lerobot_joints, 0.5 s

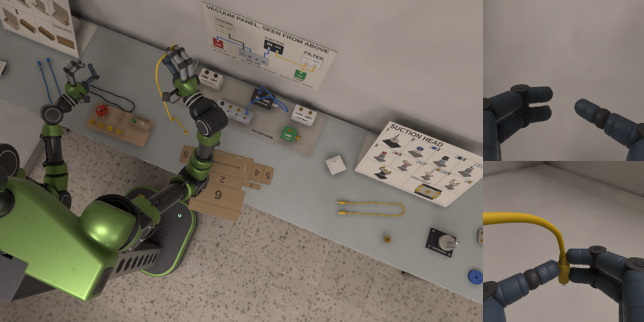R joints 15 31 129 81 -77 -5, 563 -154 637, 46 50 73, -17 -76 63, 6, tips 0 -12 127, 12 11 130, -12 11 130. L joints 20 -17 134 52 -51 -35, 534 250 323, 84 -16 52, 46 -30 -84, 23, tips 0 20 130, 12 -19 130, -12 -19 131. Torso joints 639. Base. Camera 176 -528 1438, 21 9 -97, 39 -92 0
{"right_j1.pos": 15.1, "right_j2.pos": 30.6, "right_j3.pos": 128.8, "right_j4.pos": 81.4, "right_j5.pos": -76.9, "right_j6.pos": -5.3, "right_grip.pos": 5, "right_thumb_x.pos": 0.0, "right_thumb_y.pos": -12.2, "right_thumb_z.pos": 127.2, "right_index_x.pos": 11.5, "right_index_y.pos": 10.9, "right_index_z.pos": 129.7, "right_middle_x.pos": -11.5, "right_middle_y.pos": 11.3, "right_middle_z.pos": 130.2, "left_j1.pos": 20.1, "left_j2.pos": -17.4, "left_j3.pos": 134.3, "left_j4.pos": 52.3, "left_j5.pos": -51.1, "left_j6.pos": -35.2, "left_grip.pos": 18, "left_thumb_x.pos": 0.0, "left_thumb_y.pos": 20.3, "left_thumb_z.pos": 129.6, "left_index_x.pos": 11.5, "left_index_y.pos": -19.3, "left_index_z.pos": 130.5, "left_middle_x.pos": -11.5, "left_middle_y.pos": -19.4, "left_middle_z.pos": 130.6, "t1.pos": 638.8, "forward.pos": 0.0, "left.pos": 0.0, "turn_left.pos": 0.0}

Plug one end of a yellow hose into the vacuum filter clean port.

{"right_j1.pos": 15.1, "right_j2.pos": 30.6, "right_j3.pos": 128.8, "right_j4.pos": 81.3, "right_j5.pos": -76.9, "right_j6.pos": -5.2, "right_grip.pos": 0, "right_thumb_x.pos": 0.0, "right_thumb_y.pos": -4.7, "right_thumb_z.pos": 123.2, "right_index_x.pos": 11.5, "right_index_y.pos": 4.6, "right_index_z.pos": 126.6, "right_middle_x.pos": -11.5, "right_middle_y.pos": 4.7, "right_middle_z.pos": 126.9, "left_j1.pos": 20.2, "left_j2.pos": -17.4, "left_j3.pos": 134.3, "left_j4.pos": 52.4, "left_j5.pos": -51.1, "left_j6.pos": -35.2, "left_grip.pos": 18, "left_thumb_x.pos": 0.0, "left_thumb_y.pos": 20.7, "left_thumb_z.pos": 129.4, "left_index_x.pos": 11.5, "left_index_y.pos": -19.3, "left_index_z.pos": 130.3, "left_middle_x.pos": -11.5, "left_middle_y.pos": -20.0, "left_middle_z.pos": 130.4, "t1.pos": 638.8, "forward.pos": 0.1, "left.pos": -149.1, "turn_left.pos": -0.1}
